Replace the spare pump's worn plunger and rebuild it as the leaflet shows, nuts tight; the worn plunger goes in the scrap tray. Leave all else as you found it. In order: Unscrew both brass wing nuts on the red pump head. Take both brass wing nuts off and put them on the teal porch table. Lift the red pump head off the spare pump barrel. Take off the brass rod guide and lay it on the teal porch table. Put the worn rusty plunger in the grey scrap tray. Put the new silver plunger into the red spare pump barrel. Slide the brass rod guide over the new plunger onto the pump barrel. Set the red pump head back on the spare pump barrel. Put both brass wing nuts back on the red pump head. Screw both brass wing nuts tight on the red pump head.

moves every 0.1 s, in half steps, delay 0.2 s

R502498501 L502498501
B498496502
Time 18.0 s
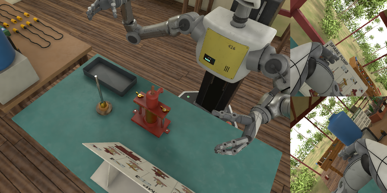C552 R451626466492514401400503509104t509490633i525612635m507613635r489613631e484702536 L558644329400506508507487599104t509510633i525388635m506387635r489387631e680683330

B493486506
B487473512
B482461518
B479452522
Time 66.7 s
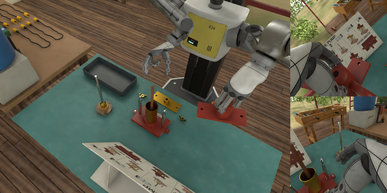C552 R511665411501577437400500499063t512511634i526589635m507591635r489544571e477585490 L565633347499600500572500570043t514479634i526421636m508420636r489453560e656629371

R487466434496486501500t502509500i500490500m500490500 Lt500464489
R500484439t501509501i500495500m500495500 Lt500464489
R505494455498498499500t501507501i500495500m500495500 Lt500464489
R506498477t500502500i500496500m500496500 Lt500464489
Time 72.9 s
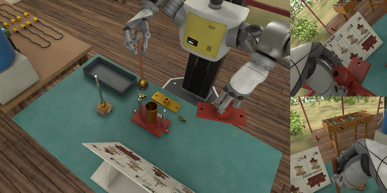C552 R490623401518576437404500472004t517539634i525560635m507559635r489547560e464588520 L565633347500600500572500570043t514479634i526421636m508420636r489453560e656628371

R425502584501484498500t501521492 Lt502464488
R424504586501486498500t501521492 Lt502464489
R425504584500486500500t501521492e488554604 Lt502464489
R425502582500484500500t501521492e496552598 Lt502464488
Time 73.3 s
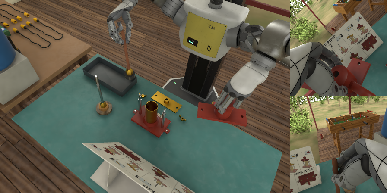C552 R474625419525576440408500461004t517539634i525560635m507559635r489547560e456601544 L565633347499600500572500570043t514479634i526421636m508420636r489453560e656629371

R427502583499484497500t501521492e501556591 Lt502464488
R425504582499486497500t501521492i499491497e507552585 Lt503464489
R425502582500486500500t501521492 Lt503464489
R427502583500484500500t501521492 Lt503464488
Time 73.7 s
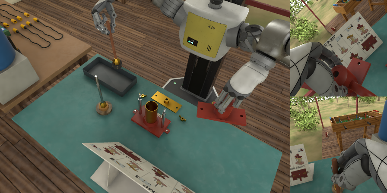C552 R456627439533575443413500450004t517539634i525560635m507559635r489547560e456612565 L565632347499600500572500570043t514479634i526421636m508420636r489453560e656629371

R425502582500484500500t501521492m499488493 Lt503464488
R425502582500484500500t501521492 Lt503464489
R428508581500486500500t501521492 Lt503464489
R430514580500486500500t501521492 Lt503464488
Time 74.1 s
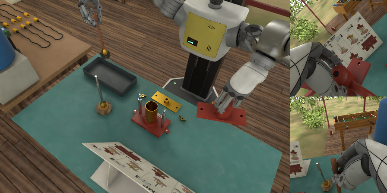C552 R442628455538575447419500442004t517539634i526560635m508559635r489547560e461620579 L565632347500600500572500570043t514479634i526421636m508420636r489453560e656629371

R441538567500488500500t501521492m497487493 Lt503464488
R455568550500490500500t501521492 Lt503464488
R475586530t501521492 Lt503464489
R494590513t501521492m500489494 Lt503464489
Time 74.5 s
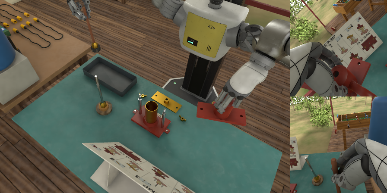C552 R428635470543575451425500434004t517539634i526560635m506558635r489547560e465624586 L565632347500600500572500570043t514479634i526421636m508420636r489453560e656629371

R503576503t501521492 Lt503464488
R503554503t501521492e499512504 Lt503464488
R503528503t501521492 Lt503464488
Rt501521492i498493497 Lt503464489
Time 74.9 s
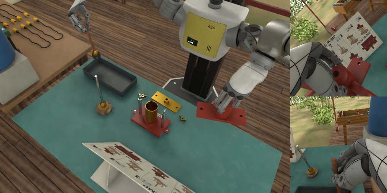C552 R426653473544575452426500433004t517539634i526559635m505558635r489547560e466626589 L565632347500600500572500570043t514479634i526421636m508420636r489453560e656629371

Rt501521492 Lt503464489
Rt501521492i498492497 Lt503464488
Rt501521492 Lt503464488
Rt501521492 Lt503464488
